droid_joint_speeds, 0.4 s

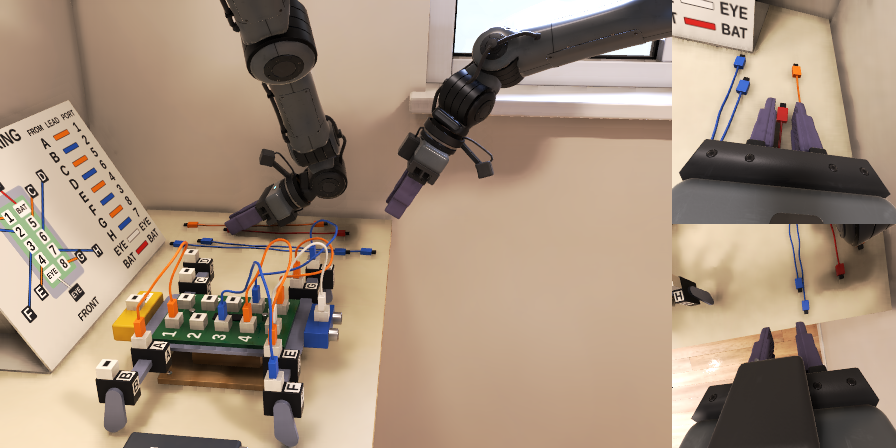R joints 57 21 -95 89 -44 -14 53, 398 63 114, 0 50 -87, 100 0 0, 32. L joints 44 2 -73 12 -26 -78 -21, 511 375 18, -2 87 -50, 100 2 0, 24. Torso joints 607. Base. Camera -628 34 504, 92 12 -38, 13 -99 0

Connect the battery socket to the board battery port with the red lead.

[0.00, 0.00, 0.00, 0.00, 0.00, 0.00, 0.00, 0.66, 0.00, 0.00, 0.00, 0.00, 0.00, 0.00, 0.00, 1.00, 0.000, 0.000, 0.000, 0.000]
